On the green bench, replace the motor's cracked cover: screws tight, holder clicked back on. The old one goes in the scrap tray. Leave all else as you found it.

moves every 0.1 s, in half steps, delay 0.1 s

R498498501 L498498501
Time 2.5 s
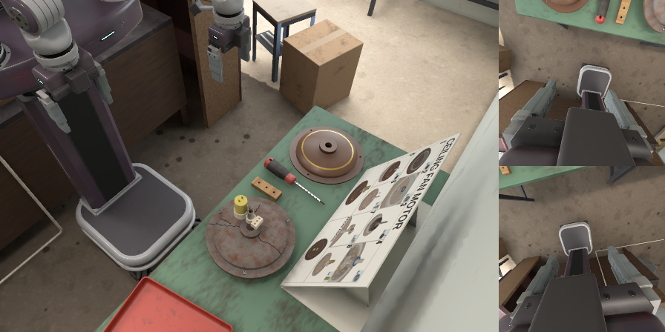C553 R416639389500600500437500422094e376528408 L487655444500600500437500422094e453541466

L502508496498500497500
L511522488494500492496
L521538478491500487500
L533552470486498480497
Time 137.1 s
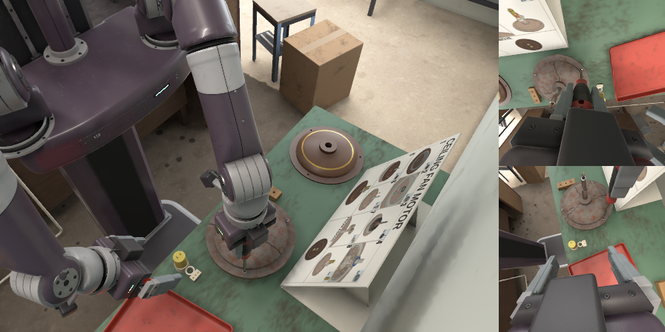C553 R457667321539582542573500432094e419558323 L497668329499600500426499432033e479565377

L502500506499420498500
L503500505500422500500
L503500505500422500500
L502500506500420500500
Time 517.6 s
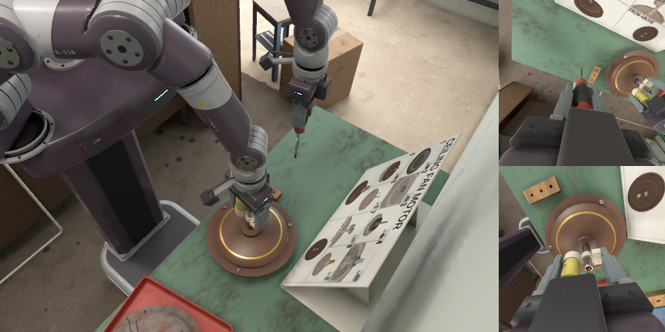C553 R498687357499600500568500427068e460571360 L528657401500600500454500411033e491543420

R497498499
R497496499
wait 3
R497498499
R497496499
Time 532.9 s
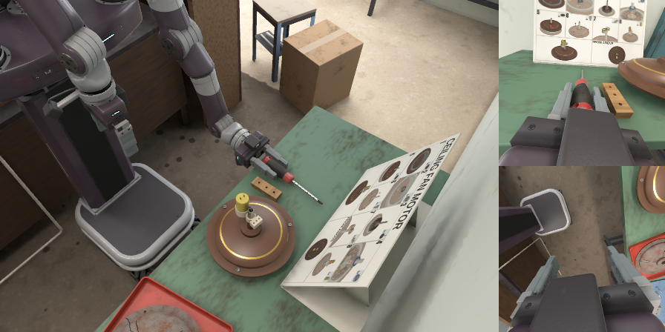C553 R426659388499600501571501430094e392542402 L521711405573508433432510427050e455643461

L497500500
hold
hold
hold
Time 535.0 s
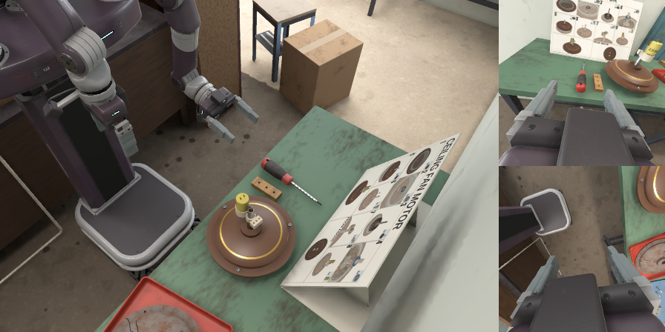C553 R426659388499600501571501430094e392543402 L495691428573529438435500424094e455603462

L483474517505498507500
Re498500501 L491486509e511482492
hold
L500498500
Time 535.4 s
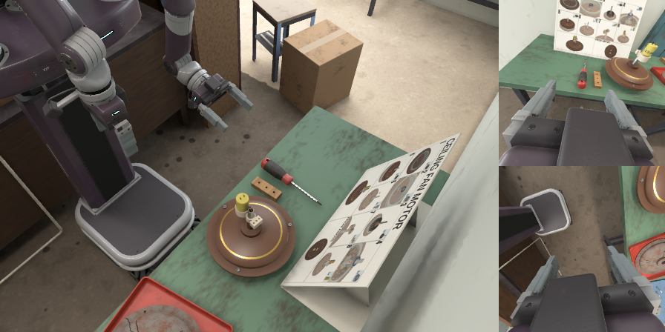C553 R426659388499600501571501430094e392543402 L492686431572534440436500423094e456598462

hold
hold
hold
hold
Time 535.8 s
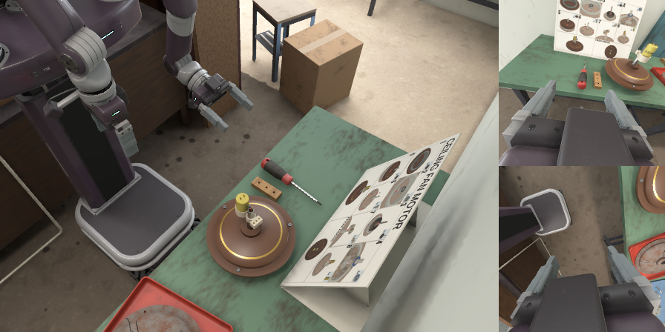C553 R426659388499600501571501430094e392543402 L492686431572534440436500423094e456598462

hold
hold
hold
hold
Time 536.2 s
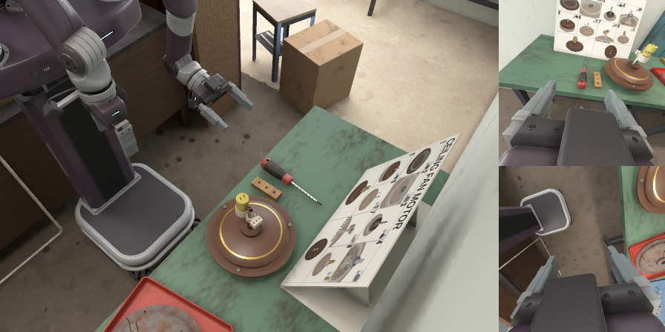C553 R426659388499600501571501430094e392543402 L492686431572534440436500423094e456598462

hold
hold
hold
hold
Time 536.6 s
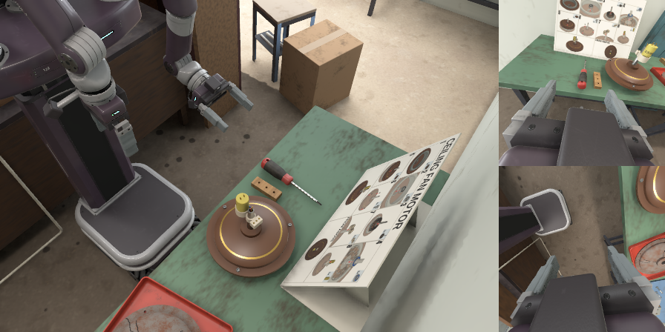C553 R426659388499600501571501430094e392543402 L492686431572534440436500423094e456598462

done
